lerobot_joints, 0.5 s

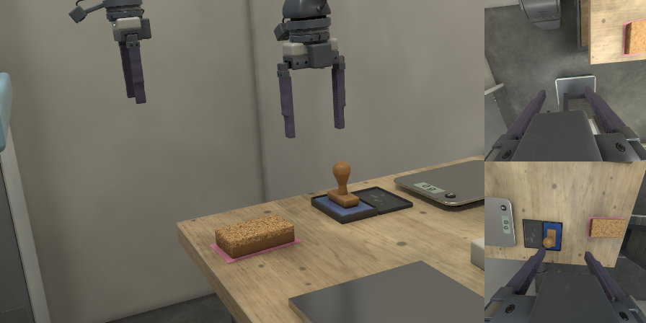R joints -6 54 71 0 54 97, 824 -125 163, 1 0 -100, -100 1 -1, 80. L joints -13 15 132 0 34 13, 579 114 223, 0 0 -100, 0 -100 0, 80. Torso joints 880. Camera 405 -920 365, 33 91 -27, 93 -36 -9
{"right_j1.pos": -6.2, "right_j2.pos": 54.0, "right_j3.pos": 71.0, "right_j4.pos": 0.0, "right_j5.pos": 54.5, "right_j6.pos": 96.6, "right_grip.pos": 100, "left_j1.pos": -13.4, "left_j2.pos": 14.6, "left_j3.pos": 131.8, "left_j4.pos": 0.0, "left_j5.pos": 33.6, "left_j6.pos": 13.3, "left_grip.pos": 100, "t1.pos": 880.0}

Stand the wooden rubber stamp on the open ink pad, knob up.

{"right_j1.pos": -6.2, "right_j2.pos": 52.1, "right_j3.pos": 73.8, "right_j4.pos": 0.0, "right_j5.pos": 54.0, "right_j6.pos": 96.6, "right_grip.pos": 100, "left_j1.pos": -13.4, "left_j2.pos": 14.5, "left_j3.pos": 131.9, "left_j4.pos": 0.0, "left_j5.pos": 33.6, "left_j6.pos": 13.4, "left_grip.pos": 100, "t1.pos": 880.0}
